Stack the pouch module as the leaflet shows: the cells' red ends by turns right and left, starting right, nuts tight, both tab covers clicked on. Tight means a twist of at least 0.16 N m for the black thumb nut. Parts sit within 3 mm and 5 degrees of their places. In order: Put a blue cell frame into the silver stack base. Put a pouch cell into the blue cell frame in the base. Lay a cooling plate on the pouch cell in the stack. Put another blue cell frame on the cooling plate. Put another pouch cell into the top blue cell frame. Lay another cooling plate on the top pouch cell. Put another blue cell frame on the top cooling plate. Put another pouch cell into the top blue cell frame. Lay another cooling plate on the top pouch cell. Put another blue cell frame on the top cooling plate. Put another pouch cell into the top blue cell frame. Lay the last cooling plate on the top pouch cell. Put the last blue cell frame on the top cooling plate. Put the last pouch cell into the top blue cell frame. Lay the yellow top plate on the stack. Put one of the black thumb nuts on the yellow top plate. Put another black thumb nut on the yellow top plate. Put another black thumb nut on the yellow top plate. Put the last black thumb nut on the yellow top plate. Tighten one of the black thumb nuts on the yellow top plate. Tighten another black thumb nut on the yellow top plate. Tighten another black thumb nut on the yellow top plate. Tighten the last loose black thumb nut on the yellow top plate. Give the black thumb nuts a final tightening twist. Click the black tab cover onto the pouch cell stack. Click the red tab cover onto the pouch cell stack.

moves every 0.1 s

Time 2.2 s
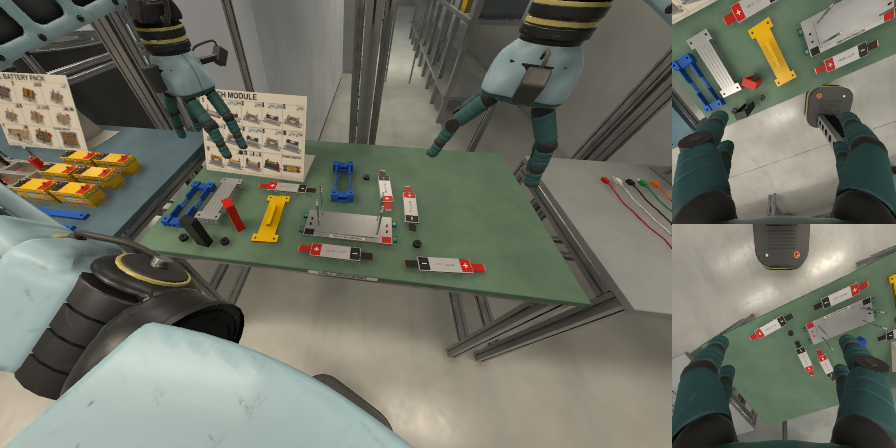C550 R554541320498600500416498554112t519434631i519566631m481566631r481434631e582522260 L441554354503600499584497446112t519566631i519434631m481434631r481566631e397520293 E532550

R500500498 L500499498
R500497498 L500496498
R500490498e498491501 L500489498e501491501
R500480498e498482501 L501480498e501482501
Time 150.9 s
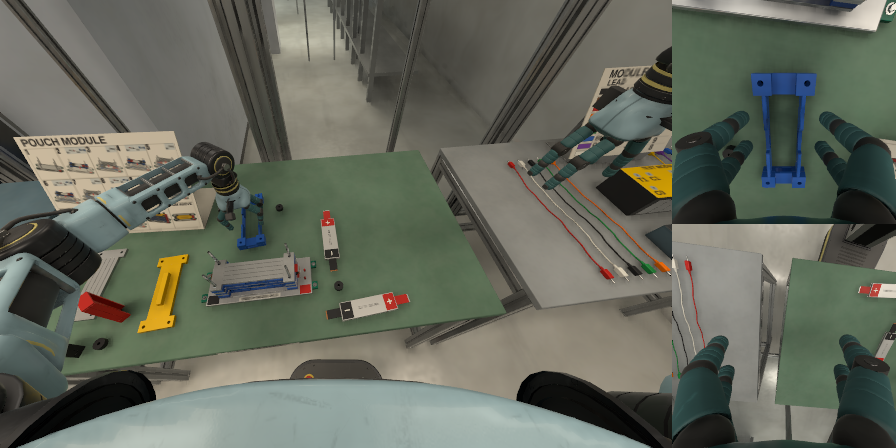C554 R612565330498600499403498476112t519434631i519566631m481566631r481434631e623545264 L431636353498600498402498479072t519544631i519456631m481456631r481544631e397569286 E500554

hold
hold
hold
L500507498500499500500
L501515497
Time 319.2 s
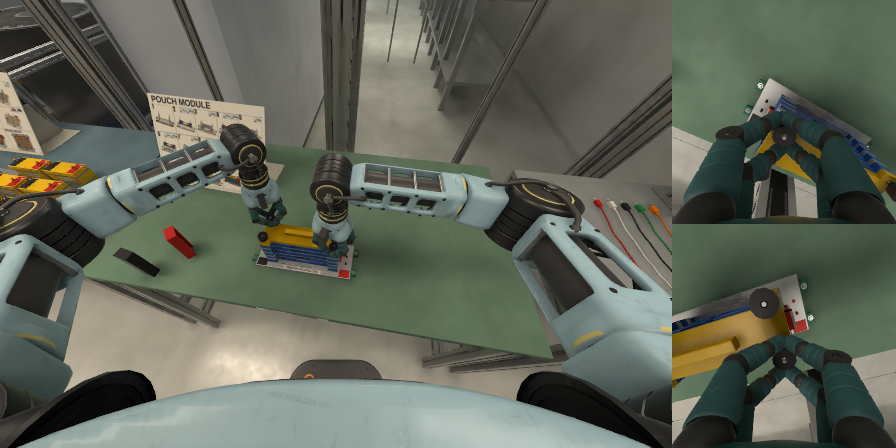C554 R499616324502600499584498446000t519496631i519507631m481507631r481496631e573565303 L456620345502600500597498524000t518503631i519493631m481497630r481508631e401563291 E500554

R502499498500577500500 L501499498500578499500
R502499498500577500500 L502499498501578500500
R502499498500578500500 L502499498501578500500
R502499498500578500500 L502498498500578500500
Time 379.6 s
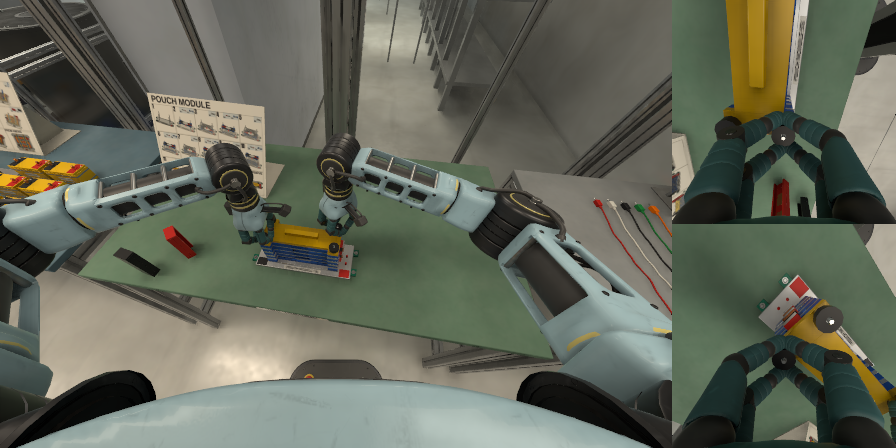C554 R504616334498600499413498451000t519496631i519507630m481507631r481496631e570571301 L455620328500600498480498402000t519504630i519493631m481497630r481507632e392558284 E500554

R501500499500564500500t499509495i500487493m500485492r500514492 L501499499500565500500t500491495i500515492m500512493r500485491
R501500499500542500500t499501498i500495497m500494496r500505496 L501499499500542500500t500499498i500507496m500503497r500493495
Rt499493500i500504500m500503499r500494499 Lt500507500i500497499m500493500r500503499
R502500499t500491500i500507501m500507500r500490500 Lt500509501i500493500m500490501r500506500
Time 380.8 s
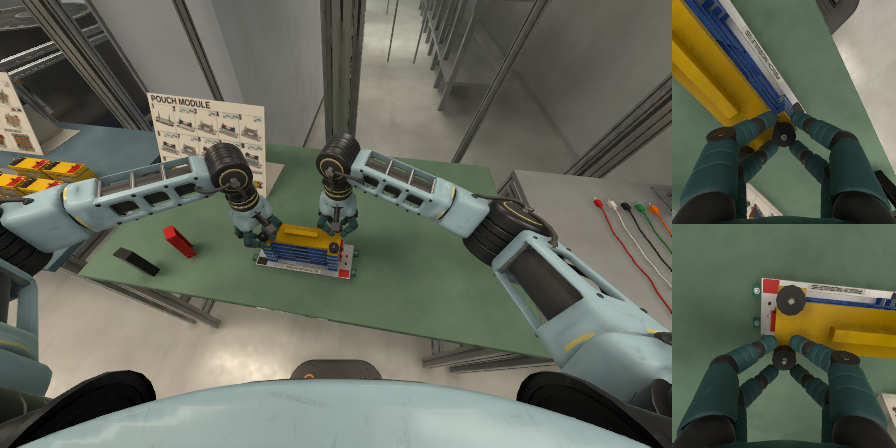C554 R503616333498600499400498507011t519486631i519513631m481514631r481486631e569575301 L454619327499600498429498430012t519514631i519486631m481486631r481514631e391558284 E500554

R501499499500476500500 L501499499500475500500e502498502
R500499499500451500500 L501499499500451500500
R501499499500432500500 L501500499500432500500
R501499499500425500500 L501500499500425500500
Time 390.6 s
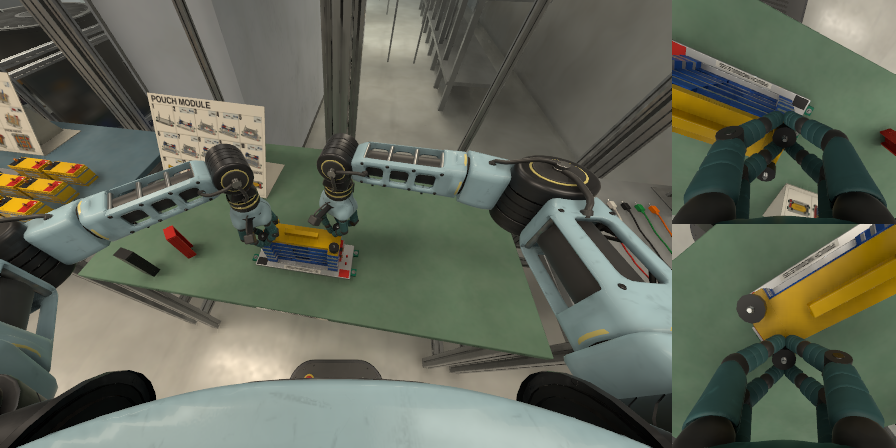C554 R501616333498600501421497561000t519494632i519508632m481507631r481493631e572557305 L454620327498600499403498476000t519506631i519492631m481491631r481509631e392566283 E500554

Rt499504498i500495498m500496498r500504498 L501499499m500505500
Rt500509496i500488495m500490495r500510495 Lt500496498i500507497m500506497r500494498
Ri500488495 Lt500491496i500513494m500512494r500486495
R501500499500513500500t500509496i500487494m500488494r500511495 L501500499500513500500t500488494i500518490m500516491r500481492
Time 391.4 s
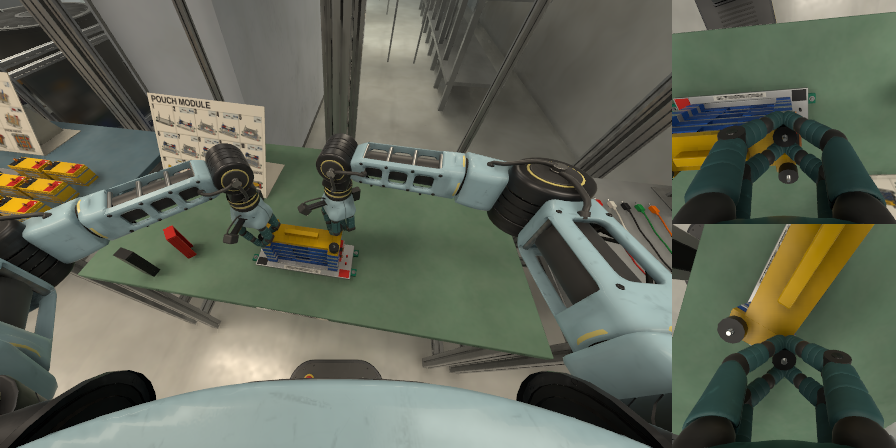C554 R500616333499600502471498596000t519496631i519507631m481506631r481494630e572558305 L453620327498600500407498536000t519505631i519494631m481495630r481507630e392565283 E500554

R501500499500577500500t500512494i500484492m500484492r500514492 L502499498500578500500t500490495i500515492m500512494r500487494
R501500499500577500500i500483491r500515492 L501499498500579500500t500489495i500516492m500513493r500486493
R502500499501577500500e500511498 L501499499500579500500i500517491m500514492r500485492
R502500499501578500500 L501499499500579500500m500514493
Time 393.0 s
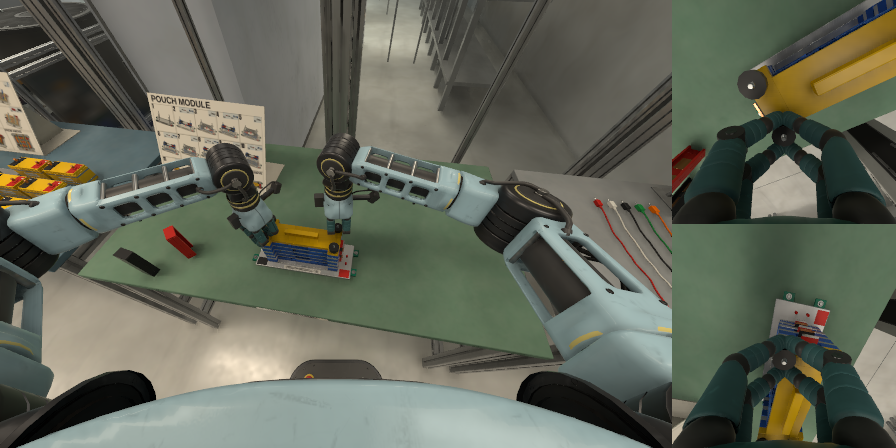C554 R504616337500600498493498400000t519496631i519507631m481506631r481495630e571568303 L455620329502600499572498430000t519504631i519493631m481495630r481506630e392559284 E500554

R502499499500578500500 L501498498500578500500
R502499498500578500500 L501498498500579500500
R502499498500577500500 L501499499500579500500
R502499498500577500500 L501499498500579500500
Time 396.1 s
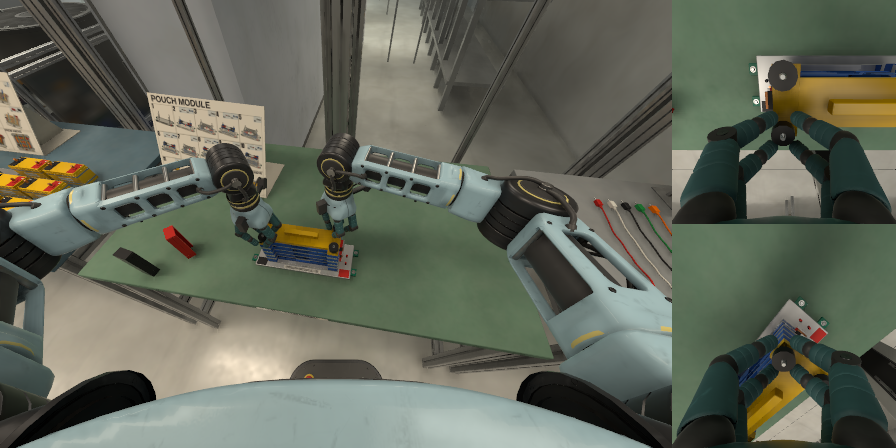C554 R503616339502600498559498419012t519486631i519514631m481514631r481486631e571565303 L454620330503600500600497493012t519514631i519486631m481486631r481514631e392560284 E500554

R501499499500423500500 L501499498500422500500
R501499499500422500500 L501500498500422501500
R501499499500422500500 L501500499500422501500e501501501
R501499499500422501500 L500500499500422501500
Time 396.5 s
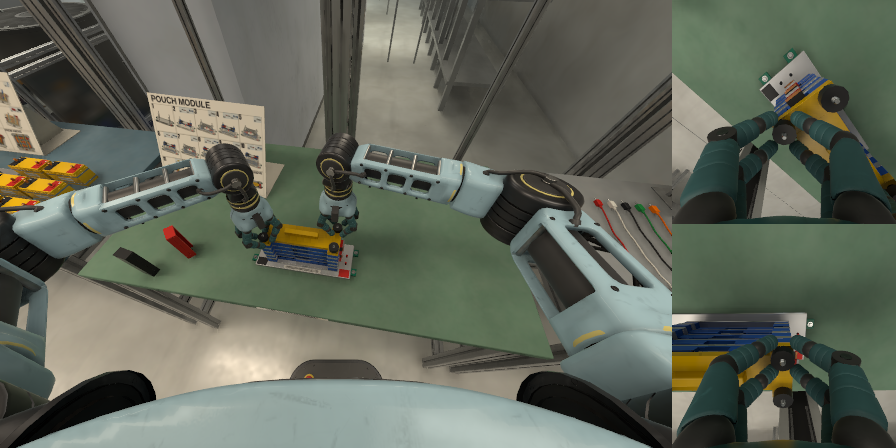C554 R500616339503600500600497494012t519486631i519514631m481514631r481486631e571563304 L453620330501600502569498573012t519514631i519486631m481486631r481514631e392562284 E500554

R501500499500423501500 L500499499500422500500
R501500499500423500500 L500499499500422500500
R501500498500423500500 L500499499500422500500
R500499498500422500500 L501499500500421501500
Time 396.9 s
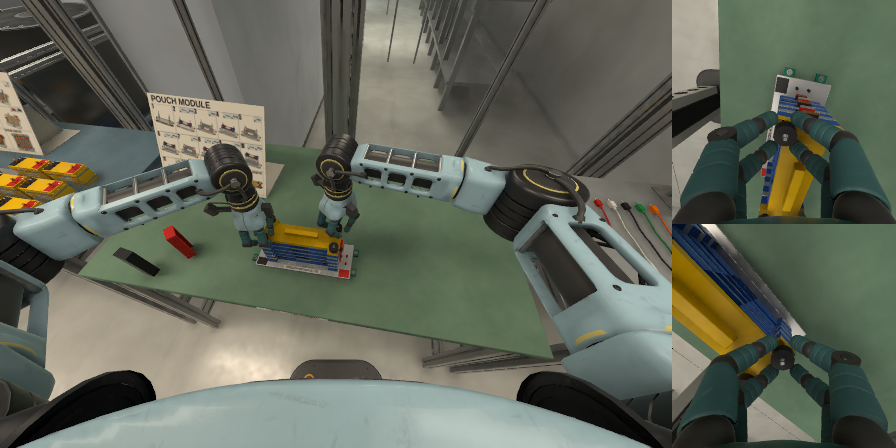C554 R499616336502600502569498573012t519486631i519514631m481514631r481486631e571560304 L452620329500600502487498599012t519514631i519486631m481486631r481514631e392563283 E500554

R501499499500422500500 L501500499500421501500
R501499499500422500500 L502500499500422500500
R501499499500423500500 L501499499500422500500
R501500499500423500500t500504500i500495500m500495500r500505500 L501499499500422500500t500495500i500505500m500505500r500495500
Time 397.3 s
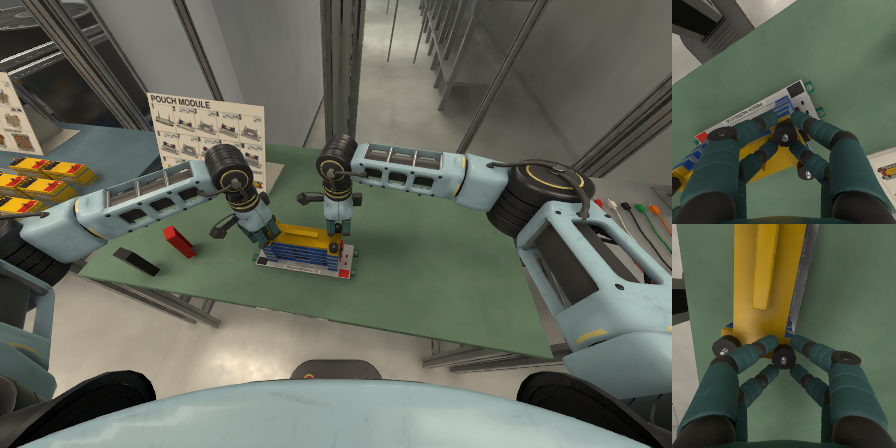C554 R499616334500600502488498599012t519486631i519514631m481514631r481486631e571558305 L453620327498600501415498553011t519514631i519486631m481486631r481514631e392565283 E500554

R501499499500423500500 L501499499500422500500e502503501
R501499499499426500500t500504500m500495500r500505500 L502500499500426500500t500495500m500505500r500495500
R501499499499446500500t500505500i500495500m500495500r500505500 L501499499500446500500t500495500i500505500m500505500r500495500
Ri500499500m500495500r500505500 L501499499t500495500i500505500m500505500r500495500
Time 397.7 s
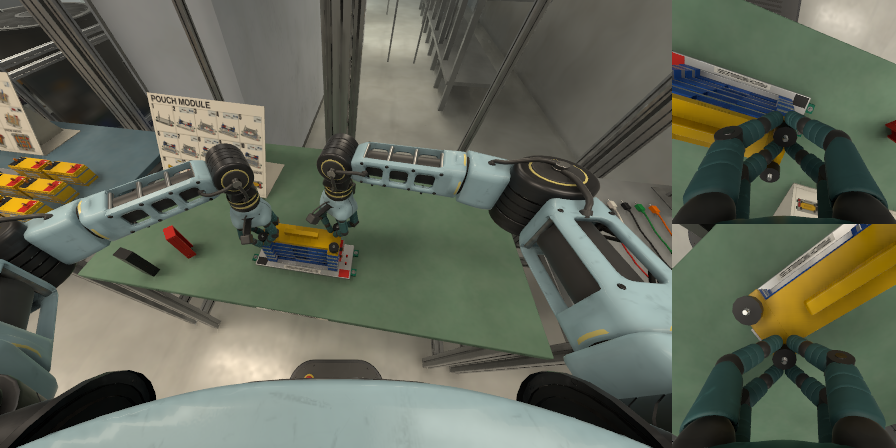C554 R501616333498600501424498565002t519492631i519510632m481508631r481492631e572557305 L454620327498600499402498481000t519507631i519492631m481492631r481508631e392566283 E500554

Rt500505500m500495500 L501499499500488500500t500496500i500505500m500505500r500496500
Rt500502498i500494497m500495497r500505497 Lt500496499i500505498m500506498r500495498
Rt500507496i500486494m500488494r500512494 Lt500492496i500511495m500511495r500489495
Rt500505498i500489497m500491496r500510496 Lt500493497i500509496m500509496r500491496
Rr500509497 Li500509496m500510496r500490496
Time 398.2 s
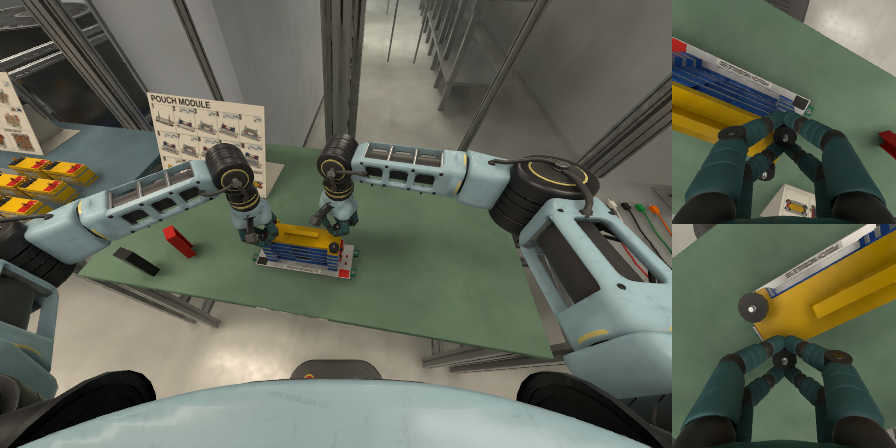C554 R502616333498600500420498560000t519494630i519507630m481506631r481494631e572557305 L454620327498600499403498475000t519506631i519494631m481494631r481506631e393566283 E500554

R501499499501513500500i500492497 L501499499500513500500t500492496i500512494m500512494r500488494
R501500499501536500500m500491496r500509496 L501500499500537500500t500491496i500513494m500513494r500487494
R501500499500558500500t500506497i500491495m500489495r500510495 L501500499500558500500
R501500499500571500500i500490495m500488495r500511495 L502500498500571500500t500491496i500514493m500512494r500488494
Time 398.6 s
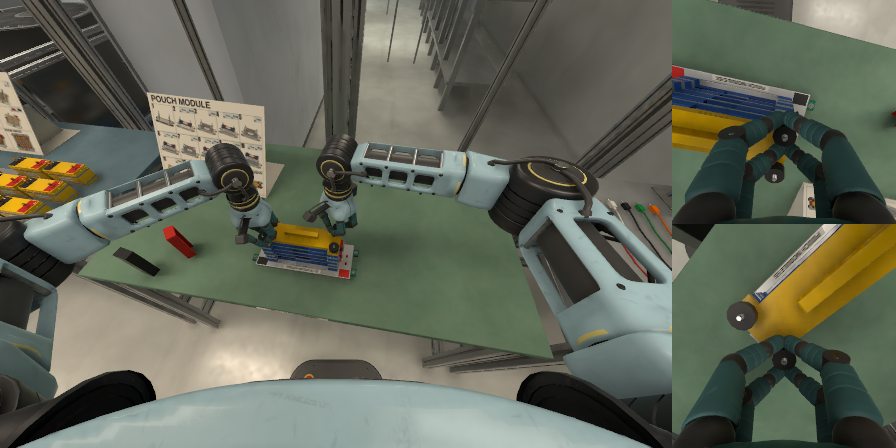C554 R501616333499600501443498582000t519494631i519506631m481506631r481495631e571557305 L453620327498600499400498506000t519505631i519494631m481497630r481504631e392566283 E500554

R501499499500576500500t500508497i500488495m500487494r500512494 L502500498500576500500t500490495i500516492m500513493r500485492
R501499499501577500500t500509496i500487494m500485493r500514493 L501500498500578500500t500489494i500518491m500515492r500483491
R501499500501577500500i500485493m500484492r500516492 L501499498500579500500
R501499499501578500500t499511494i500484491m500482490r500517490 L501499499500579500500e500494502
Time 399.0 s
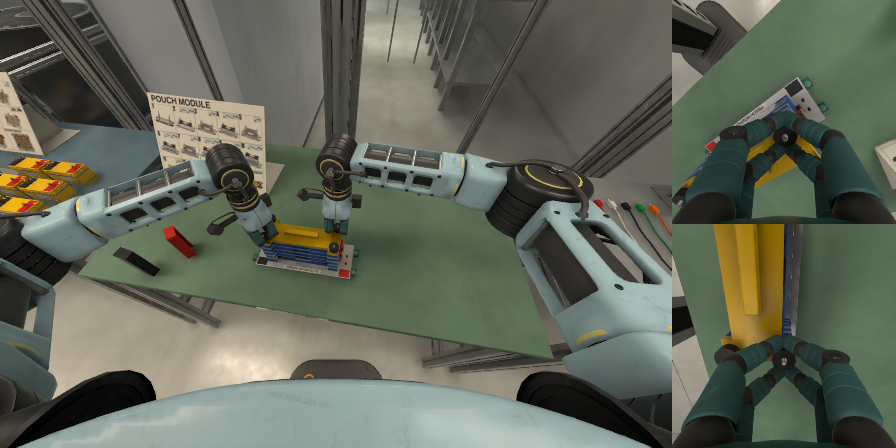C554 R499616335501600502525498597000t519494631i519505631m481506631r481495631e571559305 L453620328498600501440498580000t519503630i519496631m481497630r481506631e392564283 E500554

R501500499500578500500r500517491e500509498 L502499499501578500500
R501500499500578501500 L502499499501578500500i500516491
R501500499500578500500m500483491 L502499499501578500500t499491496
R501500499501578500500 L502499499500579500500
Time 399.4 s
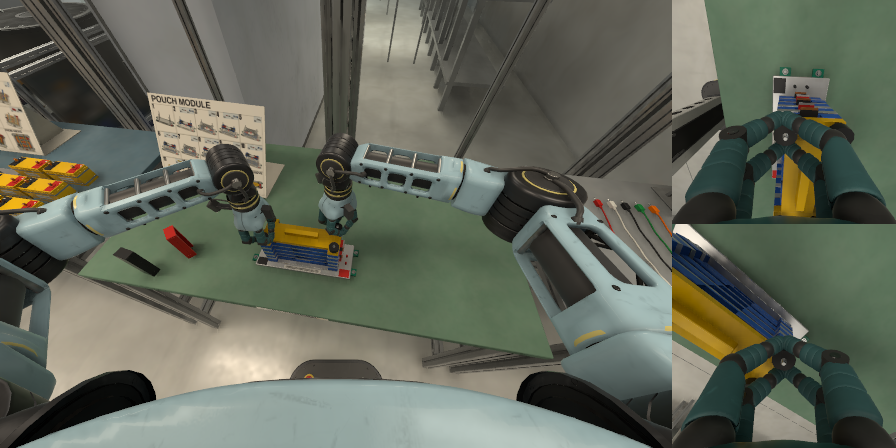C554 R499616338502600501590498543000t518495630i519505630m481506631r481496631e571561304 L453620329500600503524497597000t519503629i519494631m481496631r481506631e392563284 E500554

R501499499501577500500t500510495i500485492 L502499499500579500500
R501499499500577500500 L502499499500579500500e500493502
R501499499500578500500 L502499499500578500500
R501499499500578500500 L502499499500578500500
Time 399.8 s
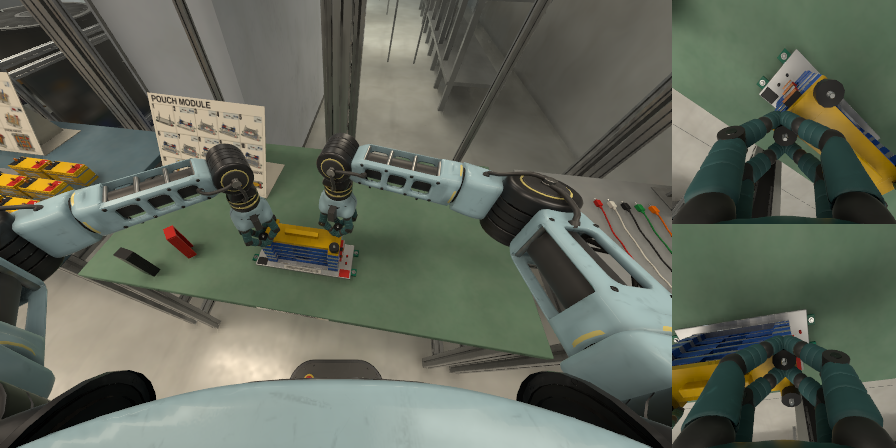C554 R501616339502600499591498458000t518496630i519504630m481505631r481497630e571563304 L454620330502600501590498543000t519501629i519493631m481497630r481505631e392561284 E500554

R502500498500578500500 L502499499500578500500
R502500498500578500500 L502499498500579500500
R501500499500578500500 L502499498500579499500m500514492
R501500499500578500500e497512497 L501499498500579499500
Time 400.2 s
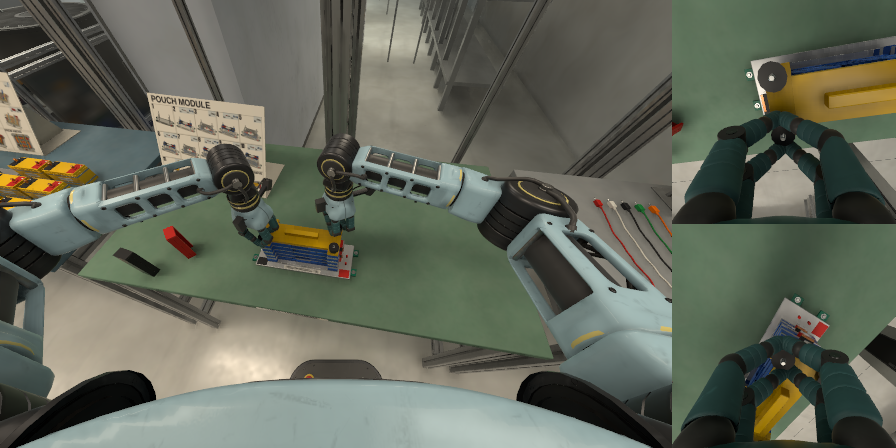C554 R504616338501600498526498403000t519495630i519503630m481507632r481499629e571566303 L455620329502600499590498457000t519500629i519493632m481497630r481506631e392560284 E500554

R501500499500578500500 L501499499500578500500m500514492
R502501499500578500500 L500500500500578500500
R501500499500578500500 L501500499500578500500
R501500499500578500500 L501499499500579500500
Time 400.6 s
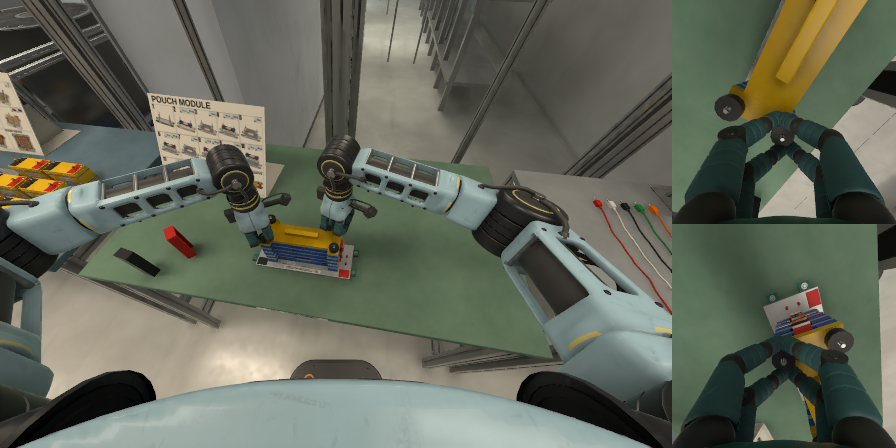C554 R505617336499600498442498419000t519494630i519503629m481508632r481500629e571570302 L455620328501600498524497403000t519500629i519492632m481498629r481507632e392559284 E500554

R501500499500578500500t500510496i500489494m500483491r500509495 L501499500500579500500t500495498i500518491m500511494r500484492
R501499500500578500500i500488493m500481490r500510494 L501499500500579500500t500494497i500518490m500512493r500483490e501495502
R501499499500564500500t500508496i500491495m500483491r500508495 L501499499500565500500t500496497i500517491m500510494r500484491
R501500499500541500500t500502498i500499499m500492495r500499500 L502500500500542500500t500503500i500507495m500500499r500493495
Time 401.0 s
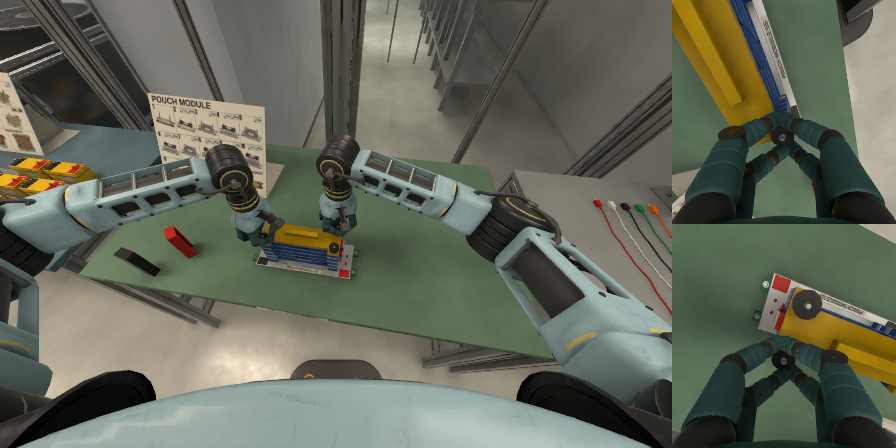C554 R503617334498600499401498490000t519494631i519502629m481508632r481501628e570573301 L455620327499600497442497418000t519500629i519493632m481501627r481508632e392558284 E500554

Rt500495500i500509502m500502498r500488503 Lt500511502i500497498m500488503r500502498
Rt500493500i500512503m500505499r500485504 Lt500512502i500493499m500484504r500505499
Rt500495500m500503499r500482504 Li500494500
R503500499i500510502r500482504 Lm500489503
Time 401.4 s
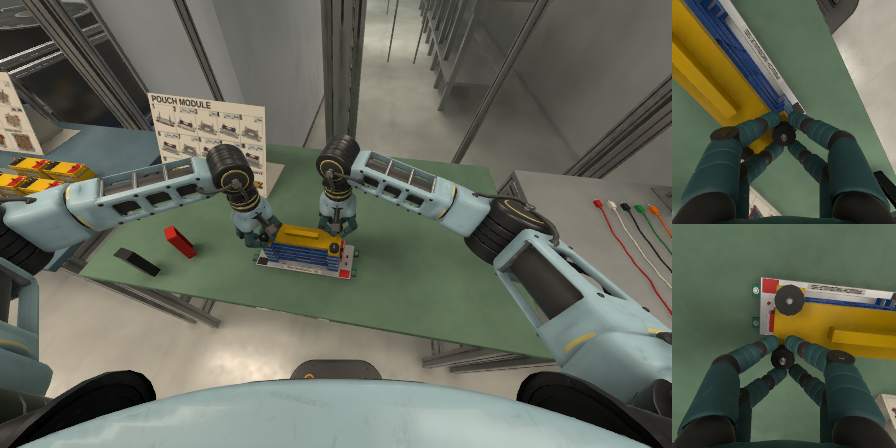C554 R503617333498600499400498507008t519487631i519510631m481513631r481492630e570574301 L455620327499600497429497430008t519512631i519488631m481490630r481513631e392558284 E500554

Ri500504500 Lm500496501
Rr500498501
Rr500503500
hold
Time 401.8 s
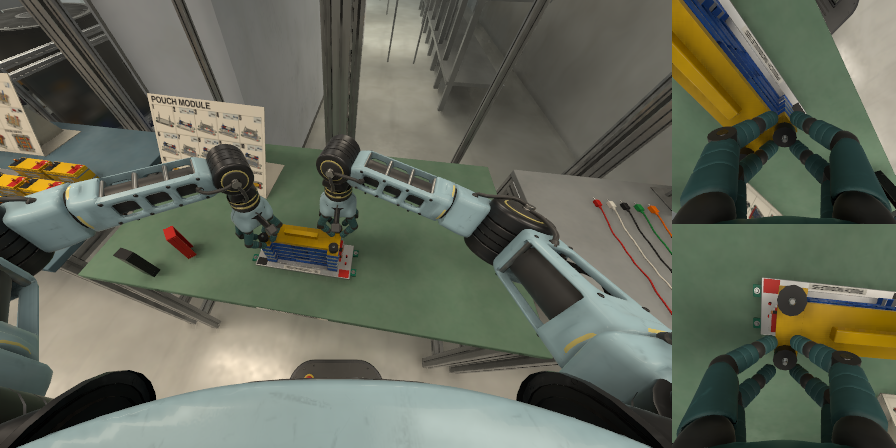C554 R503617333498600500400498507012t519486631i519514631m481514631r481483632e569574301 L455620327499600498429497430011t519514631i519486631m481486631r481514631e392558285 E500554

hold
hold
Rt500490500i500510500m500511500r500490500 Lt500511501i500489500m500489500r500510500
R501498498 L500498499
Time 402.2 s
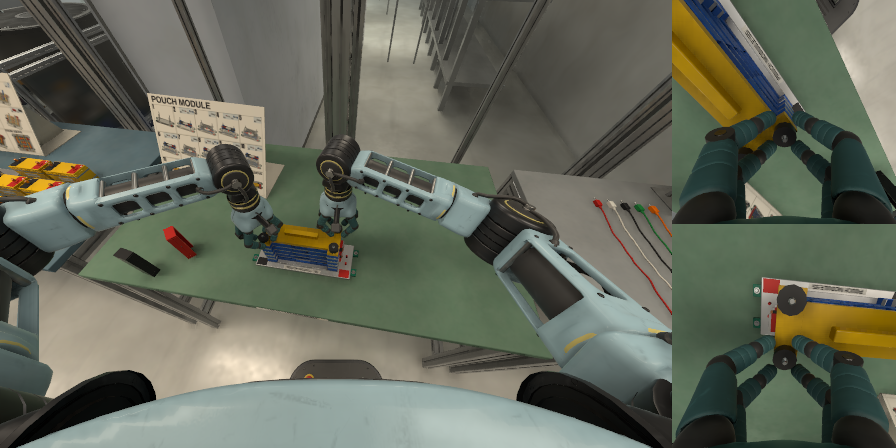C554 R503617333498600500400498507021t519481631i519518631m481518631r481482631e569574301 L455620327499600497429497430021t519519631i519482631m481481631r481518631e392558285 E500554

L500497498
R501496498500499500500i500504500 L501497498
R501489499500492500500 Lm500499500
R501482499500481500500
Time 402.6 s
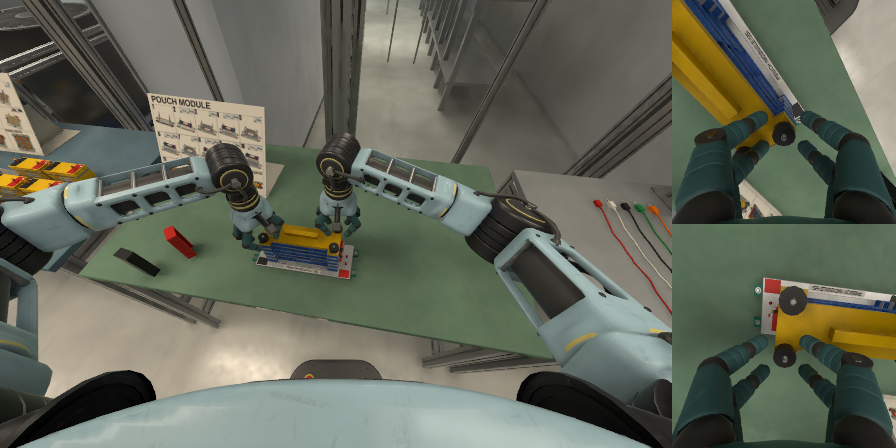C554 R503615333498600500400498502032t519476631i519524631m481524631r481476631e569573301 L455620327499600498429497430033t519525632i519475631m481475631r481524631e392557284 E500554

R500481499500464500500
R499485499500448500500 L501498499500499500500
R498490500500437500500 L501491499500493500500
R498494501500433500500 L502483499500484500500
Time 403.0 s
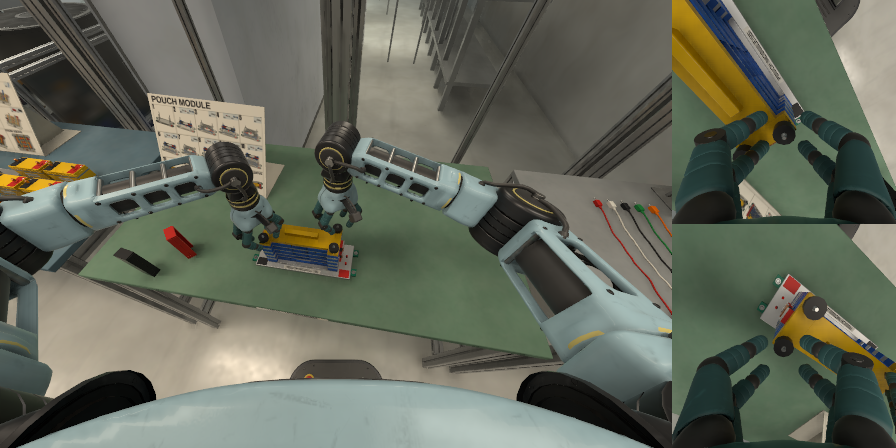C554 R504610335499600499415498448032t519476631i519524631m481525631r481475631e570569302 L455618327499600497432497427033t519525632i519475631m481476631r481524631e392557284 E500554

R498497501500431500500 L502482498500466500500
R499499500500431500500 L503485498500450500500
R499499500500431500500 L503491497500438500500
R499499501500431500500 L504494497500433500500e501497502
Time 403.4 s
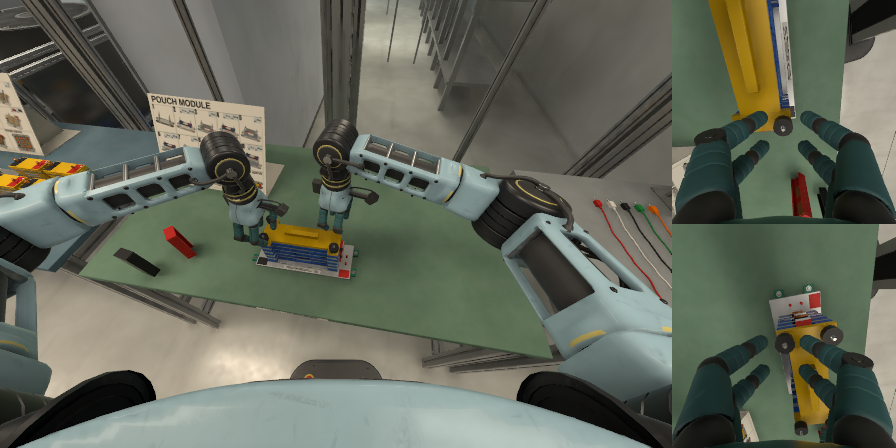C554 R503610338500600498476498403032t519476631i519524631m481525631r481475631e569566304 L456614327500600497480497402033t519525632i519475631m481476631r481524631e392556285 E500554

R498500501500430500500 L504497497500431500500e503500503
R498500501500430500500 L504498497500431501500e501500502
R498499500500430500500 L504498497500431500500
R499499500500431501500 L504499497500431500500
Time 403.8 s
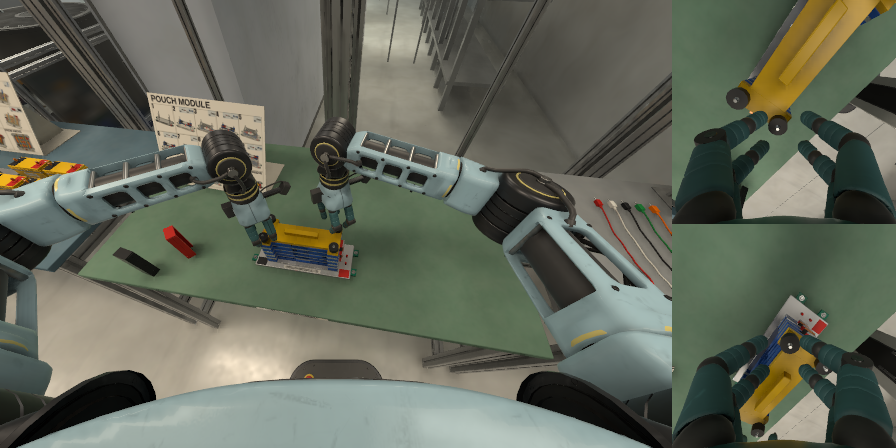C554 R501609340502600498552497415032t519476631i519524631m481525631r481475631e568563304 L457613328502600498555497417033t519525632i519475631m481476631r481524631e392556285 E500554

R499499500500431501500 L504499496500430500500
R499499501500431501500 L504500496500430501500
R499500501500430500500 L503500495500430501500
R498500501501430500500 L503500495500431500500
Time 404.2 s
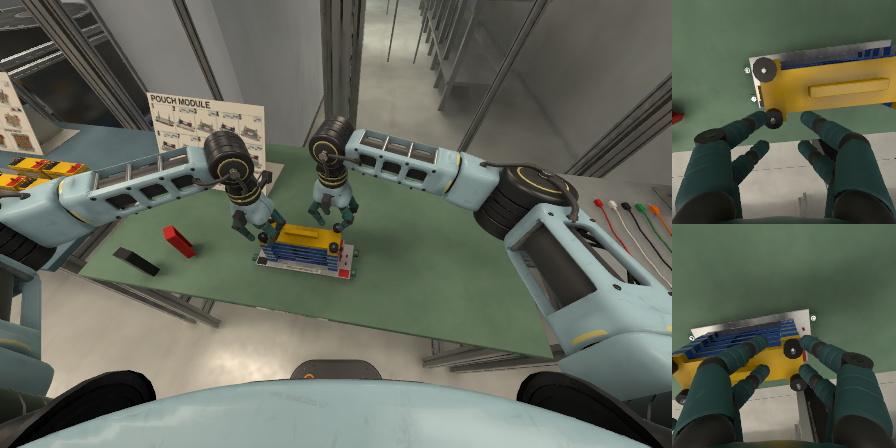C554 R498609341502600500597497477032t519476631i519524631m481525631r481475631e568560305 L457613328502600500598498481033t519525632i519475631m481476631r481524631e392557285 E500554

R498500501501430500500 L503500495500431500500
R498502500500431500500 L503501496500431500500e502503501
R498505500500431500500 L504506497500431500500e503503502
R499509500500435501500 L504510498500435501500
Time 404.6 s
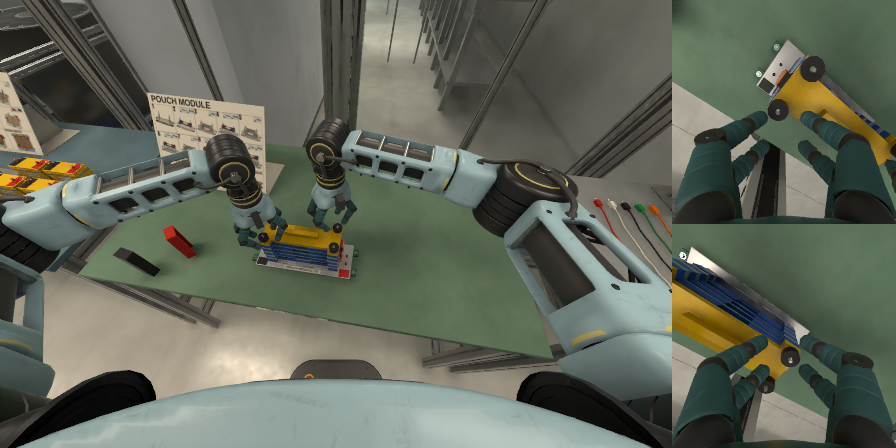C554 R495611340502600502585497552032t519476631i519524631m481525631r481475631e567559305 L457614327502600502583497555033t519525632i519475631m481476631r481524631e392558285 E500554

R499514500500448501500 L503515498500450501500
R500516500500465501500t500505500i500495500m500494500r500506500 L502517498500467500500t500494500i500505500m500505500r500494500
R500514500500481500500 L502514498500483500500
R501508499t500505500m500494500 Lt500493500i500505500m500505500r500494500
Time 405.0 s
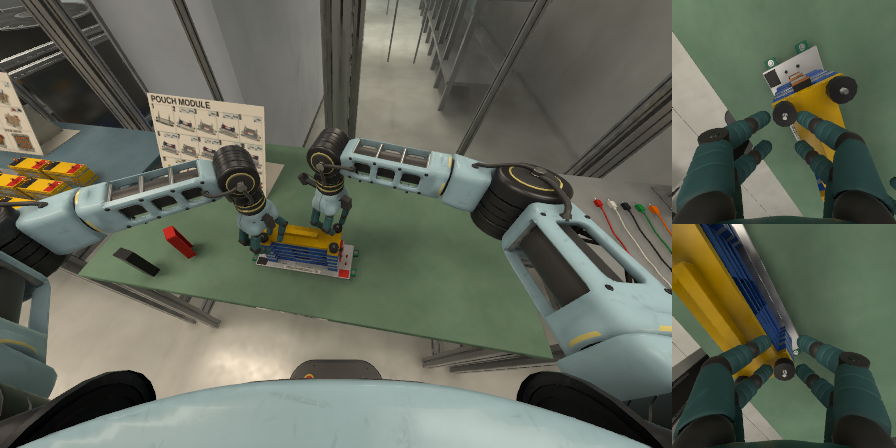C554 R494616339501600502559498581024t519480631i519520631m481520631r481480631e566560305 L457619326501600502557498582025t519520632i519479631m481479631r481520631e393560285 E500554

Rt500505500i500495500m500494500r500506500 L501503499t500498500i500505500m500505500r500494500
Rt500505500i500496500m500494500r500501500 Lt500499499i500505500m500505500r500494500
Rt500505500i500496500m500499499 L500501498i500505500m500505500r500494500
Rt500505500i500496500m500500499 Li500499500m500505500r500494500
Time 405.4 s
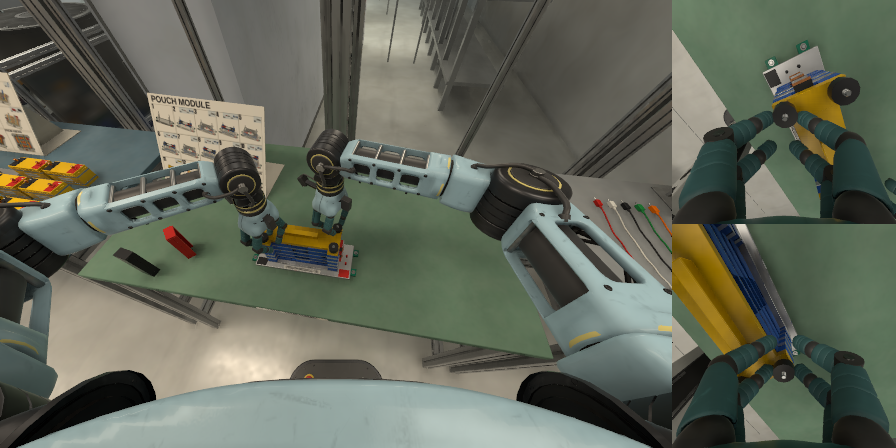C554 R494616339501600502557498582014t519486631i519516631m481519632r481480632e566560305 L457620326501600502557498582021t519520631i519483631m481485631r481513631e393561285 E500554

Rt500505500i500496500 Li500499500m500505500r500494500
Rt500505500i500496500 Lt500499500m500505500r500494500
R501500499t500505500i500496500 Lm500505500r500494500
Rt500505500i500496500 Lm500505500
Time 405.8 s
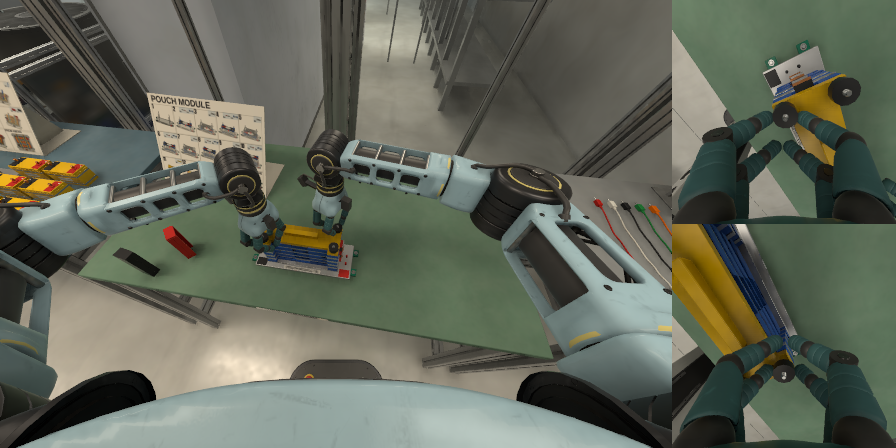C554 R494616339501600502558498582003t519492631i519511631m481519631r481480632e566560305 L457620326501600502557498582023t519521631i519482631m481490631r481506631e393561285 E500554

Rt500505500i500496500 Lm500505500
Rt500503500i500496500 Lt500496499i500505499m500504499r500495498
Ri500495500 Lt500484494i500522490m500520488r500479487
Ri500495500 Lt500474488i500536479m500533476r500465474
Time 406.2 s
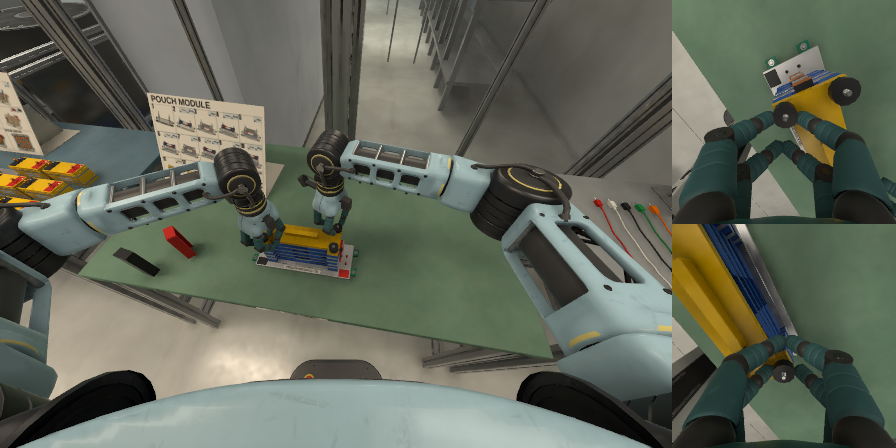C554 R494616339501600502558498582000t519495632i519508632m481519631r481480632e566560305 L457620326501600502557498582018t519519631i519484631m481494631r481504631e393561285 E500554

Rt500507496i500490495m500490496r500512496 L500499499501501500500t500470484i500540472m500538468r500461466
R501500499500504501500t500517490i500476485m500474488r500527487 L499499500501504500500m500537469r500462467
R501500499500508501500t500526482i500465472m500462477r500540476 L498499500501508500500t500472485
R502500501500515500500t500527481i500462469m500460473r500542472 L497499499500515500500
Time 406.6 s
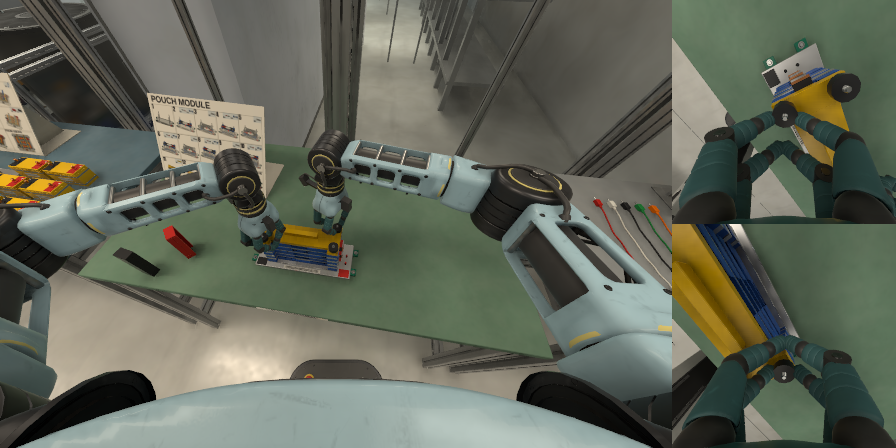C554 R494616339500600502562498579000t519497630i519506630m481517630r481483631e566561305 L457620326501600502561498579016t519517630i519485630m481494630r481503630e393561285 E500554

R503500502500521500500m500460473 L496498498500520500500t500473486
R503499502500524500500i500463469 L495498498501524500500
R503499502500526500500 L495498498501525500500
R503499502500526500500 L495498499501526500500
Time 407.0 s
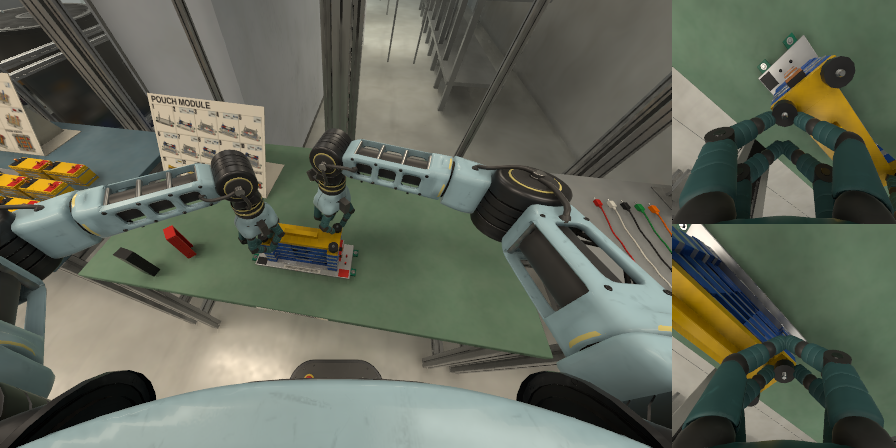C554 R495616341501600501580498560000t519497630i519506630m481517630r481484631e566561305 L456620325502600502580497561015t519516629i519485630m481494630r481503630e392561284 E500554

R504499501500527500500 L495498499501527500500
R504500501500527500500 L495498500501527500500
R504500500500527500500 L495498501501527500500
R504500500500526500500 L495498501501527501500
